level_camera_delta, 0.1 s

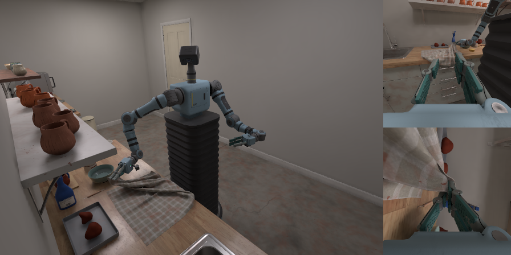R -465 690 939, -37 12 -92, 2 -99 -14, 2. L 250 618 1179, -89 0 -45, -45 0 89, 36. Camera 1678, -2 39 92, 100 4 0

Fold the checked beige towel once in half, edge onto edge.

R489516490507503492498 L500500500
